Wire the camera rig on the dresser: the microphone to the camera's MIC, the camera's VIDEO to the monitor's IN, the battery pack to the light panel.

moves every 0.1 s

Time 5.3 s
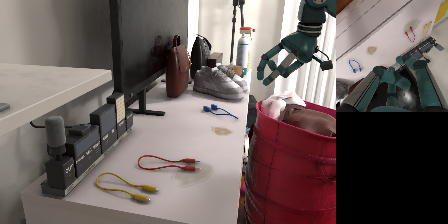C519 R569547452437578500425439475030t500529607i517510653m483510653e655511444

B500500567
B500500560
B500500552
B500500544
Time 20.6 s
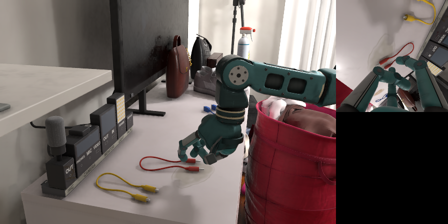C519 R515586413451577540445437554029t500530607i517510652m483510653e600534401

R506502516502467492500
R505503515500471492500
R504503514499475492500
R504504512498479492500
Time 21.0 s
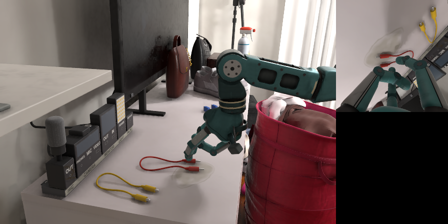C519 R518587420447583518421444524029t500529607i517510652m483510653e599534403

R503504509497483493500
R502503505498490496500
R500501502
hold
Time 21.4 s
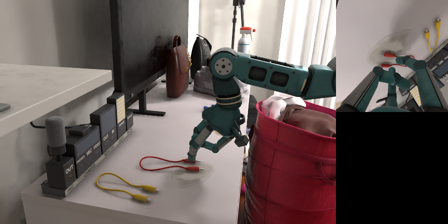C519 R519588422450587507414450512029t500530607i517510652m483510653e596534405

R500500500500500500500
hold
hold
R499510498500497500500
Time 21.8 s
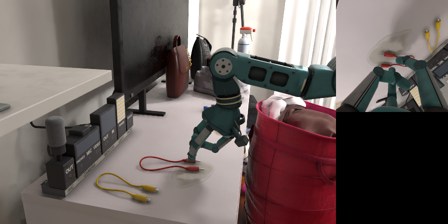C519 R519588422450587507414450512029t500530607i517510652m483510653e596533405

R498518497500494500500
R497518497500495500500
R498513499
R499510500
